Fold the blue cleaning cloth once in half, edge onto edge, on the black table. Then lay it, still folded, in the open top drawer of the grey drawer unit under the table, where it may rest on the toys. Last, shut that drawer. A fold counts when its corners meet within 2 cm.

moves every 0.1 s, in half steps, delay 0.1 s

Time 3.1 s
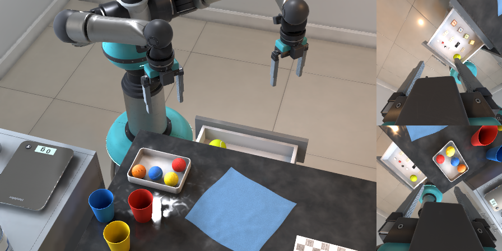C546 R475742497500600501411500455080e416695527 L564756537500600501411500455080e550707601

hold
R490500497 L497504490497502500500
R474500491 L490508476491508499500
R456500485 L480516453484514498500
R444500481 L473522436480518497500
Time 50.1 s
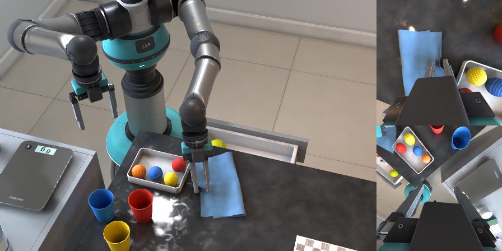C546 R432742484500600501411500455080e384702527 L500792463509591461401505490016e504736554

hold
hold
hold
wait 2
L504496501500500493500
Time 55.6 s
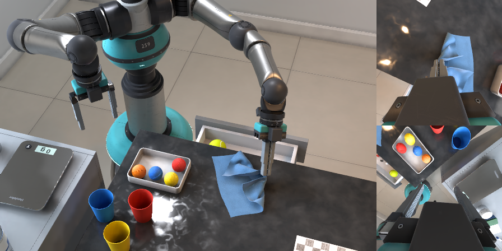C546 R432742484500600501411501455080e384701527 L546786472490584447407473476002e534738568

L539506508489494509500
L540510510489492509500
L540510510489494509500
L536508509490494507500
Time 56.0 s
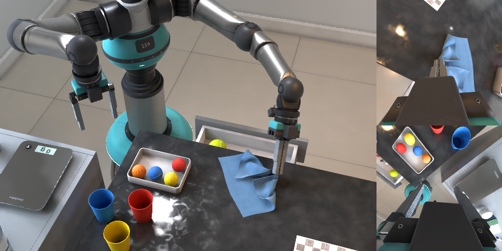C546 R432742484500600501411500455080e384701527 L554788473485578440411463475002e539742573

L531508508492494507500
L519506504495496504500
L507502500
hold
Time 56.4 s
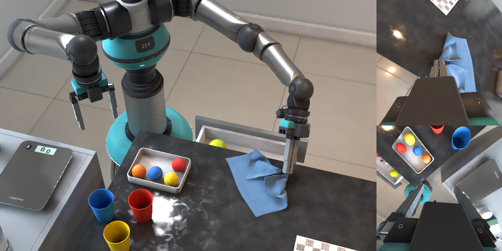C546 R432742484500600501411500455080e384701527 L561790475483574435413457474002e541745575

hold
hold
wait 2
L494498498504502495500
L486498495507504490500
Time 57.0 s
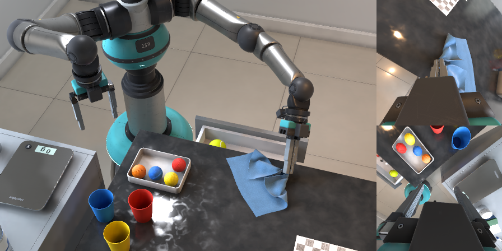C546 R432742484500600501411500455080e384701527 L561790475484574434413457474002e541745575

L478496493513506485500
L476496492518508479500
L474496491519508474500e473470473
L476498492517506473500
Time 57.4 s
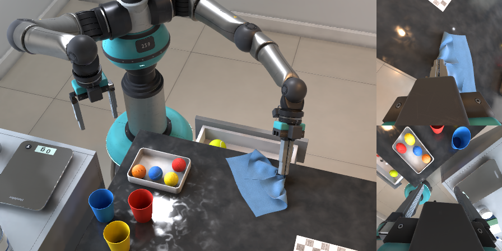C546 R432742484500600501411500455080e384701527 L557789474489581442408470475002e537741571

L476500492516504472500
L474502491515502469500
L473500493515500469500
L475498494514500471500
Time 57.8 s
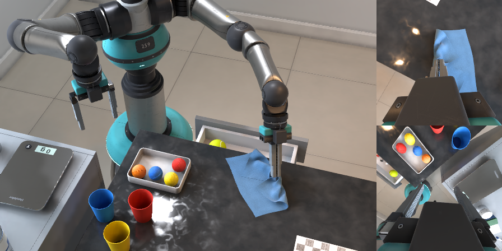C546 R432742484500600501411500455080e384702527 L552789472506588452403493476002e531737566

L480500493512502477500
L486500495509502484500
hold
hold
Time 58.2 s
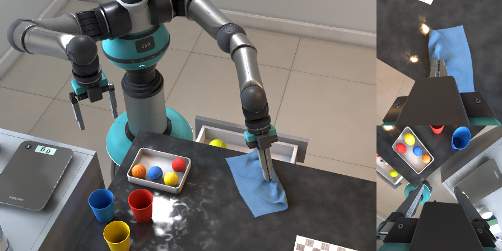C546 R432742484500600501411500455080e384702527 L547788471521589460404512477002e524735561

L500500500500500500500
hold
L498498499500500497500
L500492497500500493500
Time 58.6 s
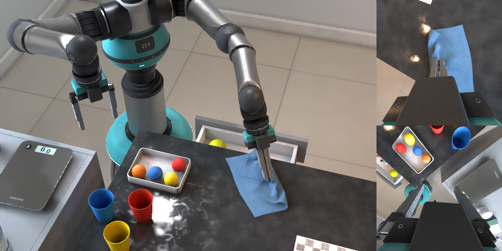C546 R432742484500600501411500455080e384702527 L547788471522589460404513477002e524735561

L498484496501500488500
L496476495503500485500
L493472492504500481500
L491472491503500480500
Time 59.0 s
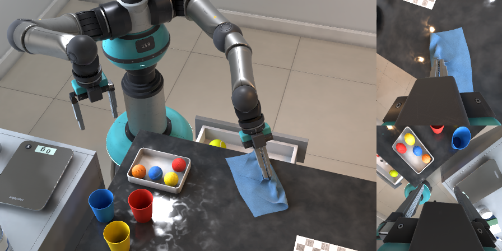C546 R432742484500600501411500455080e384702527 L546784470530587462405522477002e522733560

L488474489501500478500
L485476487500502480500
L483478485500502480500
L484482488500502483500
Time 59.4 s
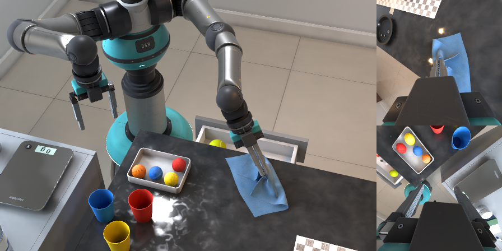C546 R432742484500600501411500455080e384702527 L543779467543582462410537478002e516731558

L487484491499500487500
L495490494499500492500
hold
L500500500
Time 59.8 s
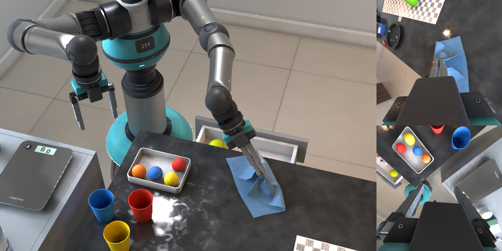C546 R432742484500600501411500455080e384702527 L541776465549578461413544478002e511730556

hold
hold
hold
L490504493500502497500
L481508486498504493500
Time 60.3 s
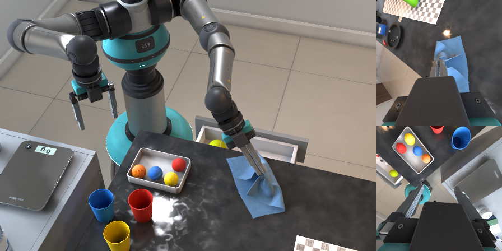C546 R432742484500600501411500455080e384702527 L541776465549578461413544478002e512730556

L475512487497504490500
L477516491499504492500
L481522496501502496500
L484524501502500497500
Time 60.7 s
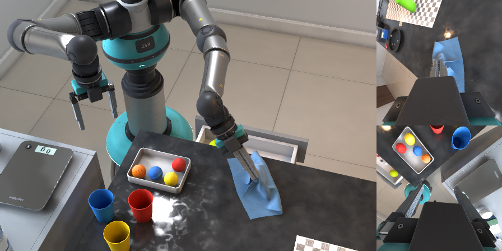C546 R432742484500600501411500455080e384702527 L537778463552574458415549480002e509732555

L488524503502498497500
L488522503502498497500e487504498
L492514504
hold
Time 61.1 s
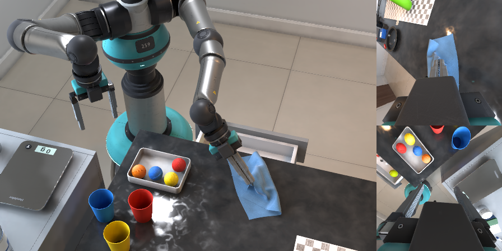C546 R432742484500600501411500455080e384702527 L534784463555574460416551480002e506734554

hold
hold
R520506497498498496497 L503498500499500504500
R544514495499496492489e515498496 L506496499497500510500
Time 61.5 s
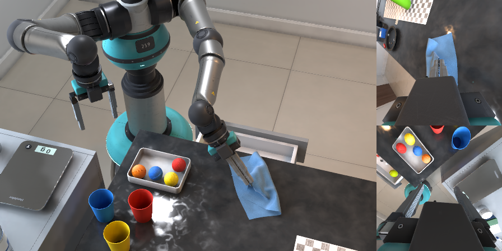C546 R432742484500600501411500455080e384702527 L533784464555574460416551480002e507733554

R570524492499494484500 L510492500494500518500
R590530489498492479492 L513488499491500526500
R601534487498490476500 L514488501490500530500
R607534489496490475492 L514488501491500533500
